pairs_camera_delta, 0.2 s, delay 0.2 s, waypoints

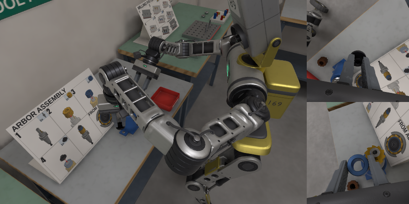R -68 -52 918, -40 91 11, -82 -41 41, 38. L -116 72 733, -1 71 70, -99 11 -13, 15. Base. Camera 1642, 1 -72 -70

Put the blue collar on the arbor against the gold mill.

R: position x=-46 y=+1 z=+1 rotation rx=-0.3 ry=+4.4 rz=+4.5 grip=-14 | L: position x=+0 y=+0 z=-1 rotation rx=-0.2 ry=+0.0 rz=+0.1 grip=-15 | base forward=-1 left=+0 turn_left=+0.0
